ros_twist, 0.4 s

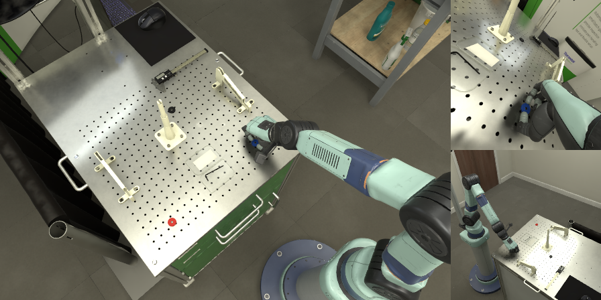R 512 -10 -4, 0 0 -100, 100 0 0, 10, tips 18 29 106, 18 63 108, 6 44 67, -10 40 59, -21 40 54. Camera 246 349 914, 31 -27 -91, -66 -76 1

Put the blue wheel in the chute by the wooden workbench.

twist: {linear: {x: 0.001, y: 0.001, z: 0.039}, angular: {x: 0.00, y: 0.00, z: 0.00}}
gripper: {position: 0.000}
thumb: {thumb_x: 0.000, thumb_y: 0.000, thumb_z: 0.000}
index: {index_x: 0.000, index_y: 0.000, index_z: 0.000}
middle: {middle_x: 0.000, middle_y: 0.003, middle_z: -0.003}
ring: {ring_x: 0.000, ring_y: 0.003, ring_z: -0.002}
little: {little_x: -0.001, little_y: 0.002, little_z: -0.003}
